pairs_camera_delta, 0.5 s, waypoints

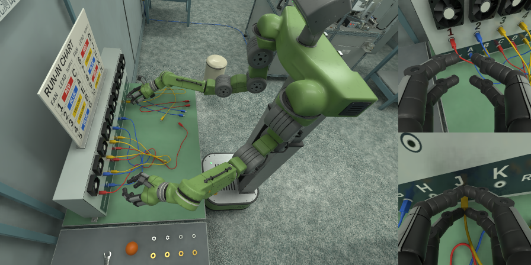R -394 -195 1138, -89 39 23, -9 -66 74, 0, tips 18 -4 145, 18 4 146, -18 8 146, -18 -8 146. L -243 200 710, -85 7 52, 28 -78 56, 15, tips 18 16 147, 18 -15 146, -18 -16 146, -18 16 146. Base. Camera 941, 11 -56 -82

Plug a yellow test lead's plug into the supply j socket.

R: position x=-18 y=+0 z=-3 rotation rx=-0.1 ry=+0.0 rz=+0.2 thumb thumb_x=+0 thumb_y=+31 thumb_z=-23 index index_x=+0 index_y=-45 index_z=-39 middle middle_x=+0 middle_y=-45 middle_z=-38 ring ring_x=+0 ring_y=+45 ring_z=-38 | L: position x=+1 y=+0 z=+0 rotation rx=+0.1 ry=+0.0 rz=+0.0 grip=-1 thumb thumb_x=+0 thumb_y=+0 thumb_z=+0 middle middle_x=+0 middle_y=+0 middle_z=+0 ring ring_x=+0 ring_y=+0 ring_z=+0 | base forward=+0 left=+0 turn_left=+0.0
